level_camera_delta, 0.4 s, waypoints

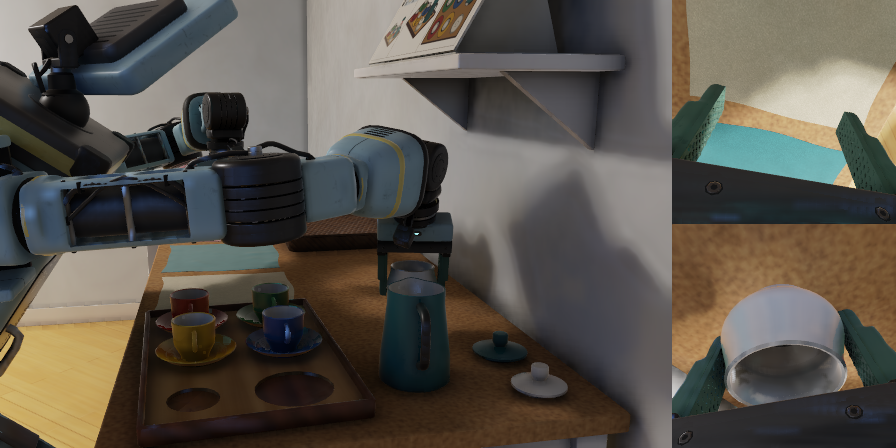R 120 303 996, 2 97 26, -100 0 6, 79. L -210 245 1257, 0 100 0, -98 0 -20, 86. Base. Camera 378, 0 20 98, 100 0 0

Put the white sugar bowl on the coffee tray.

R456463473500489500494 L500500500 B500500500
